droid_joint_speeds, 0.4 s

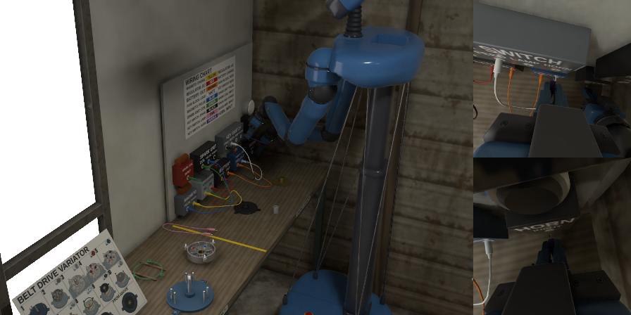R joints 15 6 86 8 -64 -17, 571 -317 57, 49 0 -87, 0 -100 0, 10. L joints -46 31 77 -21 -87 43, 564 -164 211, 50 0 -87, 0 -100 0, 11. Torso joints 788. Base. Camera -502 2209 1256, 39 -82 -41, -90 -43 1

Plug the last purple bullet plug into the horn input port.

[0.00, 0.04, -0.03, 0.00, -0.01, 0.00, 1.00, 0.00, 0.00, 0.00, 0.00, 0.00, 0.00, 1.00, 0.000, 0.000, 0.000, 0.000]
